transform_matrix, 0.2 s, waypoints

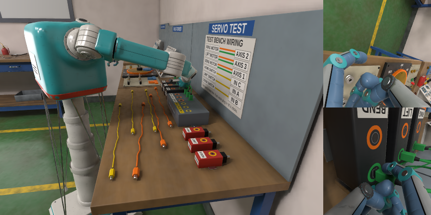R 638 -156 906, 41 66 -63, 82 3 57, 0, tips 0 26 79, 18 0 126, 0 18 126, 15 0 93. L 408 397 1015, 8 68 -73, -64 60 48, 0, tips 0 -26 79, 28 0 123, 0 -28 123, 15 0 92. Base. Camera -210 -987 1256, 58 71 -39, 77 -63 0
right matrix: -0.390 0.823 0.413 0.638 0.753 0.027 0.657 -0.156 0.530 0.567 -0.630 0.906; gripper: 0.000; thumb: 0.000 0.026 0.079; index: 0.018 0.000 0.126; middle: 0.000 0.018 0.126; ring: 0.015 0.000 0.093
left matrix: -0.765 -0.638 0.084 0.408 -0.427 0.601 0.675 0.397 -0.481 0.481 -0.733 1.015; gripper: 0.000; thumb: 0.000 -0.026 0.079; index: 0.028 0.000 0.123; middle: 0.000 -0.028 0.123; ring: 0.015 0.000 0.092
base: 0.000 0.000 0.000

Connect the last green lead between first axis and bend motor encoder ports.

right matrix: -0.388 0.824 0.413 0.638 0.754 0.026 0.657 -0.156 0.530 0.566 -0.631 0.904; thumb: 0.000 0.023 0.084; index: 0.025 0.000 0.126; middle: 0.000 0.025 0.126; ring: 0.019 0.000 0.083
left matrix: -0.766 -0.638 0.083 0.408 -0.427 0.601 0.675 0.397 -0.481 0.482 -0.733 1.015; thumb: 0.000 -0.023 0.085; index: 0.027 0.000 0.123; middle: 0.000 -0.028 0.124; ring: 0.018 0.000 0.084
